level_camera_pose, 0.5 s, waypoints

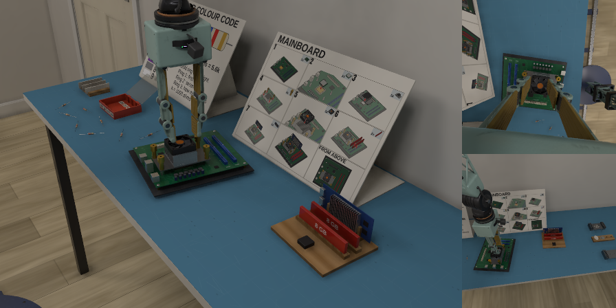R -109 506 972, 0 100 0, -90 0 -43, 48. Camera 632, 0 51 86, 100 0 0
R473627493500600500410500457048

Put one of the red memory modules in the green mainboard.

R511624460500600500413500451018
